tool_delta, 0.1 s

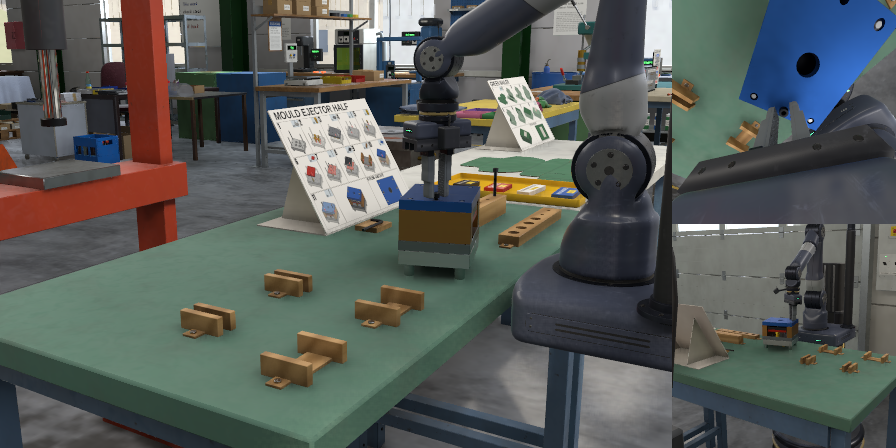R 171 245 1264, 0 100 1, 89 0 45, 19. Base. Camera 1252, 0 23 97, 100 1 0

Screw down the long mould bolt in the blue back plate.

R500499500499500447500
